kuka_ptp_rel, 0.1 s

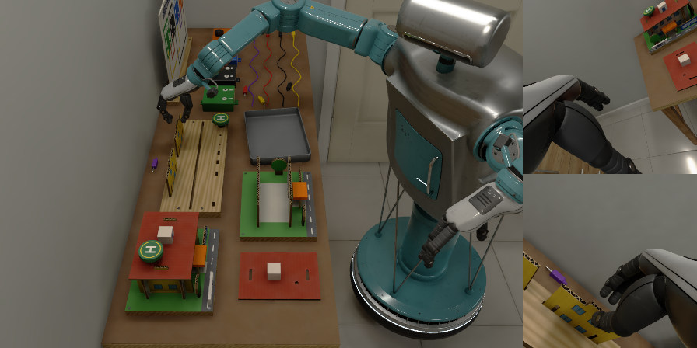R joints 124 49 -111 81 64 -61 65, 714 -369 116, 8 -3 -100, 92 -39 9, 22, tips 15 28 124, 22 65 126, 4 66 126. L joints 51 92 15 125 98 -99 36, 411 391 292, 0 0 -100, -100 0 0, 96, tips 15 12 123, 21 -106 124, 4 -106 125. Torso joints 131. Base. Camera 915 749 981, -27 -66 -70, -92 38 -1

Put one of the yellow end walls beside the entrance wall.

R: PTP_REL {A1 -0.37, A2 0.01, A3 -0.71, A4 0.17, A5 -0.53, A6 0.80, A7 0.82}
R: GRIP(22.6)
L: PTP_REL {A1 0.05, A2 0.03, A3 0.05, A4 -0.04, A5 0.06, A6 -0.04, A7 -0.02}
